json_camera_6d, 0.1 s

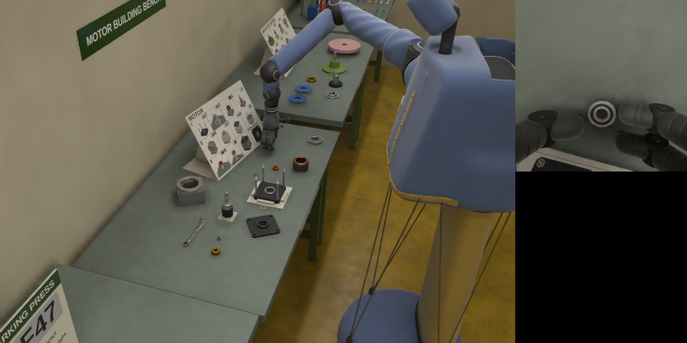R 62 -123 2480, 1 81 59, -31 56 -76, 30, tips 0 -27 159, 15 25 160, -15 25 160. Base. Camera 1319, 0 -83 -56
{"arm": {"position": [0.062, -0.123, 2.480], "rotation": [0.949, 0.183, -0.257, -0.315, 0.564, -0.764], "gripper": 0.030, "thumb": [0.000, -0.027, 0.159], "index": [0.015, 0.025, 0.160], "middle": [-0.015, 0.025, 0.160]}, "base": [0.000, 0.000, 0.000]}

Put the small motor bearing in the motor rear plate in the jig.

{"arm": {"position": [0.062, -0.120, 2.482], "rotation": [0.949, 0.183, -0.257, -0.315, 0.564, -0.764], "gripper": 0.030, "thumb": [0.000, -0.027, 0.158], "index": [0.015, 0.026, 0.160], "middle": [-0.015, 0.026, 0.160]}, "base": [0.000, 0.000, 0.000]}
